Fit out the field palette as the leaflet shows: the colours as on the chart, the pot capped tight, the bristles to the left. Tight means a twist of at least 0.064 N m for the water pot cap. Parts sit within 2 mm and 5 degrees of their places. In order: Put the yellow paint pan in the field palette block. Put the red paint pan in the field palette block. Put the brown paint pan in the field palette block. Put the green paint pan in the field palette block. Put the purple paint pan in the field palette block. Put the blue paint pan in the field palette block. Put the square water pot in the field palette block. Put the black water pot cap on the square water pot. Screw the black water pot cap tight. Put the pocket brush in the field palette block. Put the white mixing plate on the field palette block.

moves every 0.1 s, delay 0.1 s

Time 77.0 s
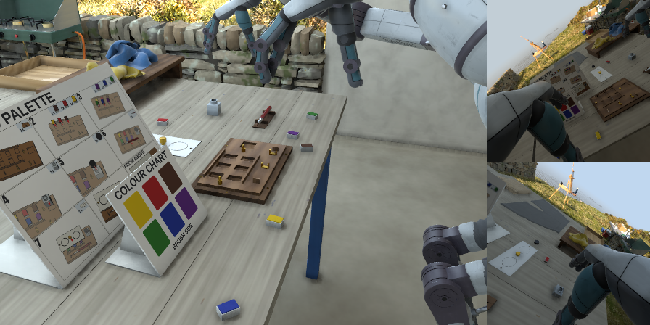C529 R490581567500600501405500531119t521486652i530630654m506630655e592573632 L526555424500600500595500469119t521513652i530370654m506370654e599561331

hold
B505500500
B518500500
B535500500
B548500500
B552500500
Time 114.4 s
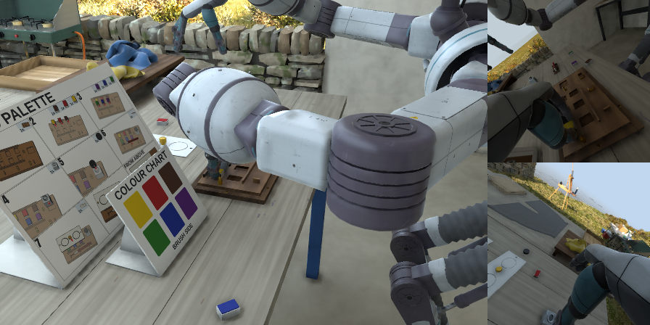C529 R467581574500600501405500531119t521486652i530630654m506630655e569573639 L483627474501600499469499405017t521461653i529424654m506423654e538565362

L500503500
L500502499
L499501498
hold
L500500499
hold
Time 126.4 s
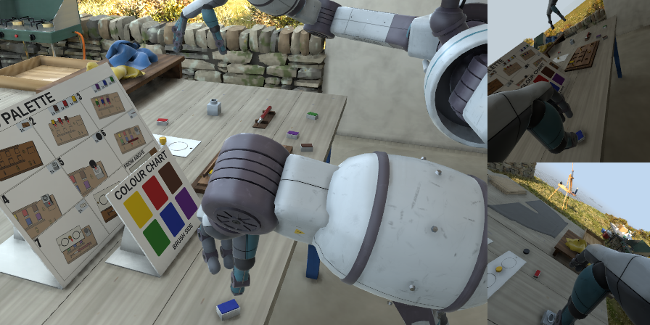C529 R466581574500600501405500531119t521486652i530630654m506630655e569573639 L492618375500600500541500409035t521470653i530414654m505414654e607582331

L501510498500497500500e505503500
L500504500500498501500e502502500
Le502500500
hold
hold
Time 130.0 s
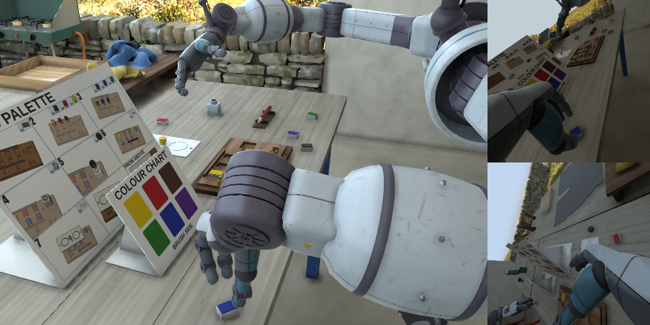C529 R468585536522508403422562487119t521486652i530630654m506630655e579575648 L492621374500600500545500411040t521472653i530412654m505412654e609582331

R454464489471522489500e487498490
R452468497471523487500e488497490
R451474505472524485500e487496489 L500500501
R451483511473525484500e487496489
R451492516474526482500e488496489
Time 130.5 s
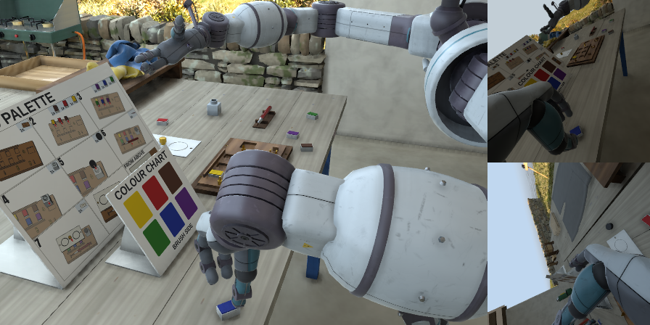C529 R443565533484460410430569482119t521486652i530630654m506630655e572574642 L492621374500600500545500411040t521472653i530412654m505412654e609582331

R453503521475527481500
R457511525476527480500
R462522528478528478500e486494487
R467530530480528477500
R474537529480527476500
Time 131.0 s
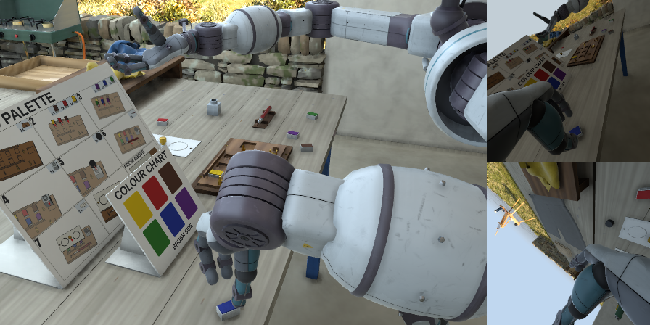C529 R418567547435443450446581478119t521486652i530630654m506630655e566573637 L492621374500600500545500411040t521472653i530412654m505412654e609582331

R480520523471526476500
R487496512459525476500
R494477502450523478500
R500474494448520479500
R506479491448518479500
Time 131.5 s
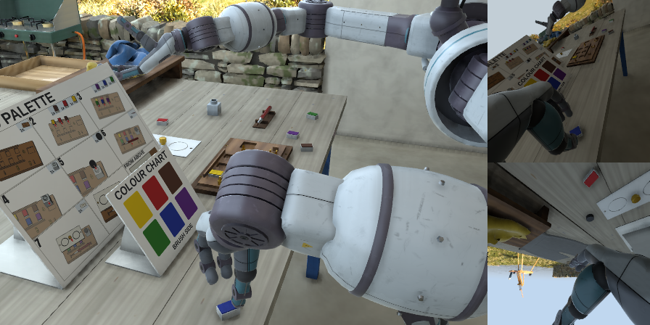C529 R408574559406467512466578448119t521486652i530630654m506630654e559571629 L492621374500600500545500411040t521472653i530412654m505412654e609583331

R511484487450517479500
R511498491458516477500
R504521504473513475500
R500540517485510474500e492495489
R500547521490508474500e493495490
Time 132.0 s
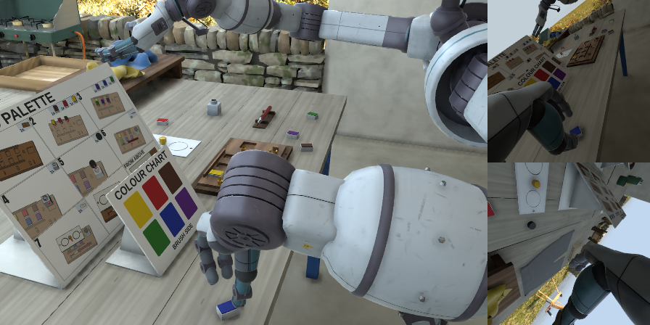C529 R413574557414527543467536413119t521486652i530630654m506630654e553573621 L492621374500600500545500411040t521472653i530412654m505412654e609583331

R505542517490507475500e494495491
R509538512489506476500e494497491
R512532509489505477500e494496491
R514527506489504478500e494495491
R515523504489503479500e494496491
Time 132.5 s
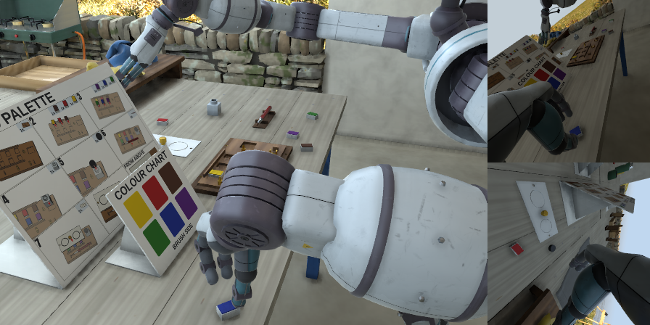C529 R417597564439567543472532410119t521486652i530630654m506630654e550571617 L492621374500600500545500411040t521472653i530412654m505412654e609583331

R515519502489502480500e495498491
R515515501490501482500e494499491
R515511499490501483500e496498492
R514508498490501485500e496497493
R513504497490500486500e495496492
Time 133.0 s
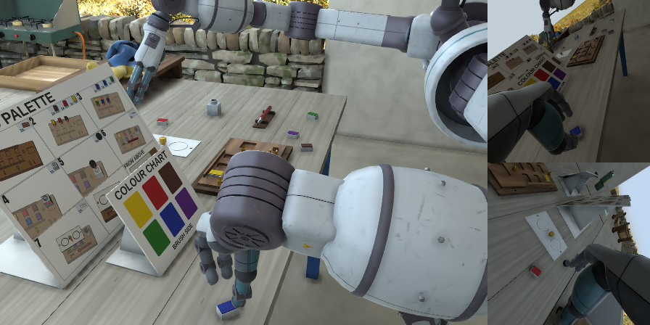C529 R426607564466589530478523405119t521486652i530630654m506630654e548570613 L492621374500600500545500411040t521472653i530412654m505412654e609582331

R512502497490500487500e495497492
R511501497491500489500e496498494
R510499497492499490500e497497494
R510498497492499491500e497498495
R509497497493499492500e497498495
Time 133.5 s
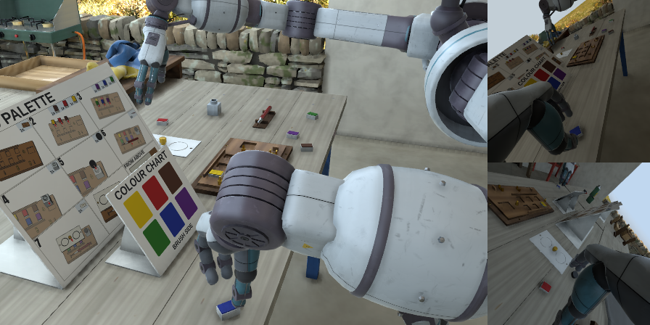C529 R433608562486598514483512402119t521486652i530630654m506630654e546569611 L492621374500600500545500411040t521472653i530412654m505412654e609582331

R507497497494500493500e499499496
R506497498495499494500e498500495
R505498498495499495500e498500496
R504498499496500496500e499499498
R503498499497500497500e499500498
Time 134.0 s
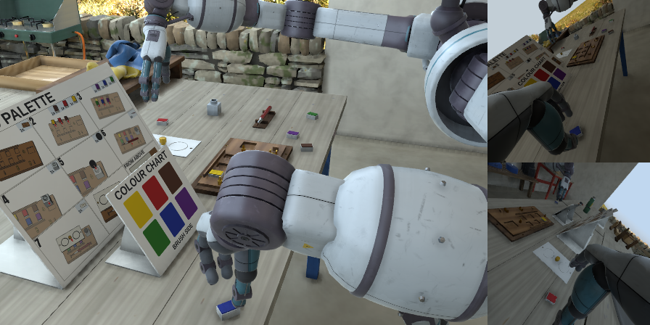C529 R438606560497600503485503401119t521486652i530630654m506630654e545568609 L492621374500600500545500411040t521472653i530412654m505412654e609582331

hold
R501500499499500499500
hold
hold
Rt500501500i500499500m500499500
R500501500t500504501i500496501m500496500
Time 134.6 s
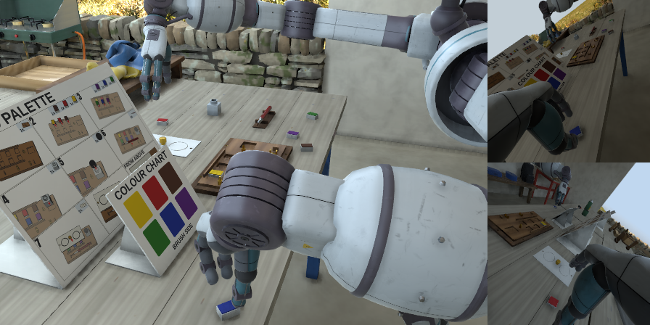C529 R439606559500600500485500401119t521486652i530630654m506630654e545568608 L492621374500600500545500411040t521472653i530412654m505412654e609582331

R500503500t500504501i500495501m500495500
R500505500t500506501i500494501m500495500
R500507501t500506501i500495500m500495500
R500508501t500506500i500496500m500495500
R500509501t500504500i500496500m500495500
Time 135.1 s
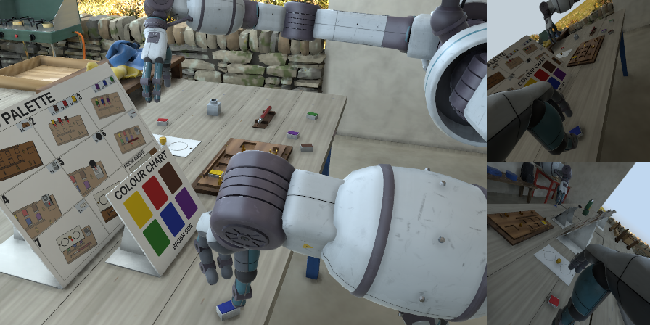C529 R439608560500600500485500401107t522495654i530621655m506623654e545569608 L492621374500600500545500411040t521472653i530412654m505412654e609582331

R500509500t500504500i500496500m500495500
R501511500500499500500t500505500i500496500m500495500
R500511499i500496500m500495500e502503501
R500511500t500504500i500496500m500495500
R499509500t499504500i500496500m500495500
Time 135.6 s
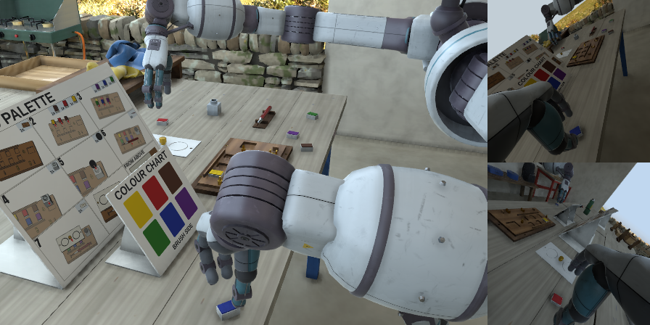C529 R439613559499600500486500401093t522502653i530615655m506615654e545572609 L492621374500600500545500411040t521472653i530412654m505412654e609582331

R500511500t499504500i500496500m500495500
R500511499t500504500i500496500m500495500
R500511500t500504500i500496500m500495500
R500510500t500504500i500496500m500495500
R500510501t500504500i500496500m500495500
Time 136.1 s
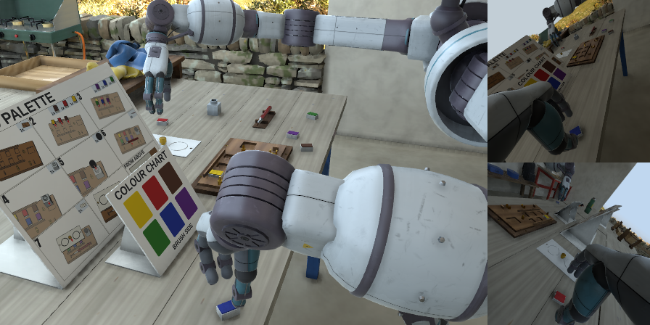C529 R439618559499600500486500401080t521507653i530608655m506607654e545575609 L492621374500600500545500411040t521472653i530412654m505412654e609582331

R500510500t500505500i500495500m500495500
R500510501i500496500m500495500
R500510500t500505500i500495500m500495500
R500510500i500495500m500495500
R501511499t500505500i500494500m500495500
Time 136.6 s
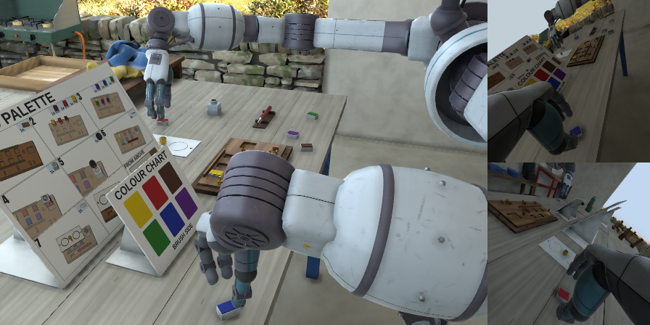C529 R439623560500600500486500401066t521514653i529601655m506599654e545578609 L492621374500600500545500411040t521472653i530412654m505412654e609582331

R501511500t500507500i500495500m500495500e501503502
R501511502t500509500i500495500m500495500
R500509502t500509500i500495500m500495500
R500508501t500503500i500495500m500495500
R499507500t500503500i500494500m500495500
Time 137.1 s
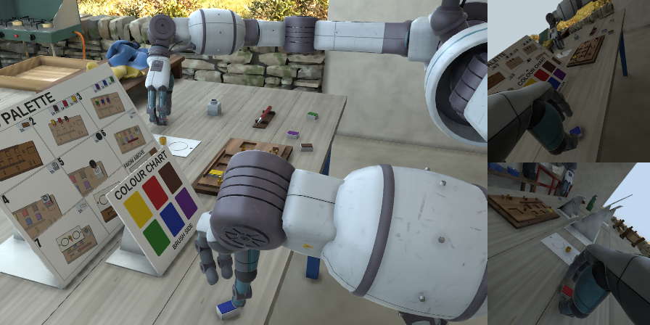C529 R439629560500600500486500401047t521525653i529593655m506591654e546580610 L492621374500600500545500411040t521472653i530412654m505412654e609582331

R500505500t500504500
R500504499t500507499i500495499m500498499
Rt500501500i501499500m500499500
Rt500502500i500498500
Rt500499500i500501500
hold
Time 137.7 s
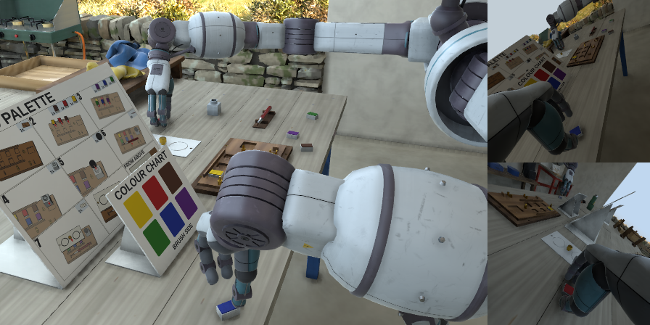C529 R439631560500600500486500401038t521529653i530587654m506587654e546581610 L492621374500600500545500411040t521472653i530412654m505412654e609582331

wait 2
R500501500t500504500i500498500m500499500
Rt500501500i500499500
Ri500501500m499500500
Rt500503500i500499500m500499500
Rt500501500i500499500m500499500
Ri501500500
Rt500503500i500498500m500498500
Rt500502500m500497500
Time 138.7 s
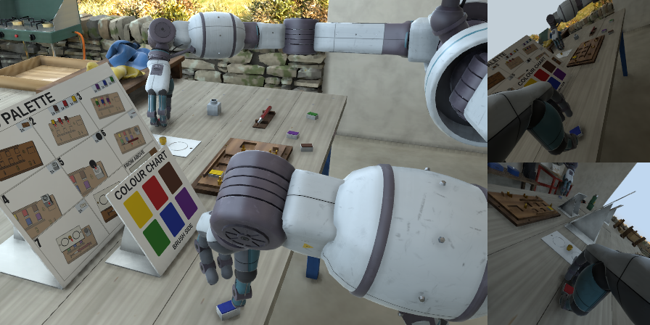C529 R439631560499600500486500401033t522532653i530586654m506585654e546581610 L492621374500600500545500411040t521472653i530412654m505412654e609582331

Rt500504500i500496500m500495500
Rt500503500i500496500m500495500
Rt500503500i500496500m500495500
Rt499503500i500496500m500495500
Rt499503500i500496500m500495500
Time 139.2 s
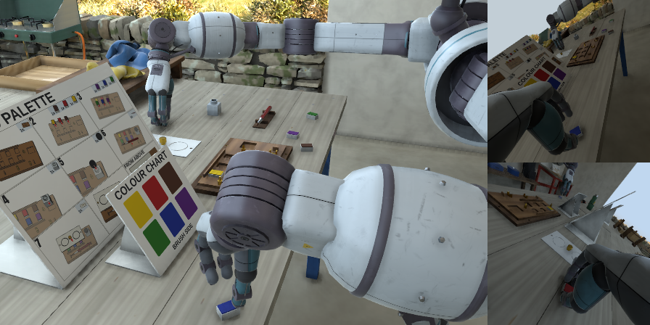C529 R439631560500600500486500401022t522537653i530580654m506578654e546581610 L492621374500600500545500411040t521472653i530412654m505412654e609582331

Rt500504500i500496500m500495500
Rt500499500i500496500m500501500
Rt500501500i500499500m500499500
R500501500t500505498i500499499m500498499
Rt501510498i500497499m500496499
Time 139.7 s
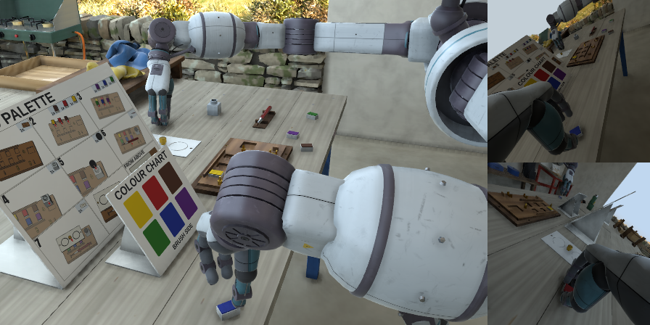C529 R439631560499600500486500401019t521537654i530577655m506576655e546581610 L492621374500600500545500411040t521472653i530412654m505412654e609582331

Rt501510497i500496498
Ri500495499
Rt500509498
Rm500496498
Ri500494498
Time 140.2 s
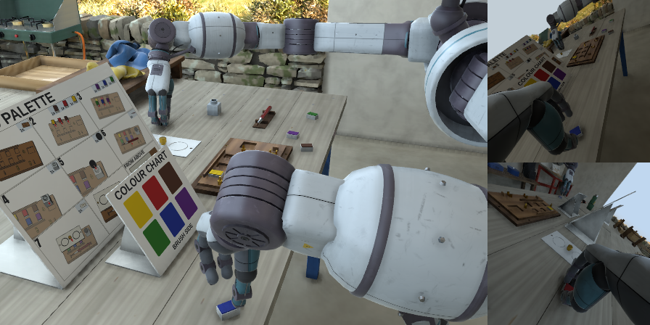C529 R439631560499600500486500401017t522539653i530577654m506575655e546581610 L492621374500600500545500411040t521472653i530412654m505412654e609582331

hold
hold
R500498500
R500494500
R500488500
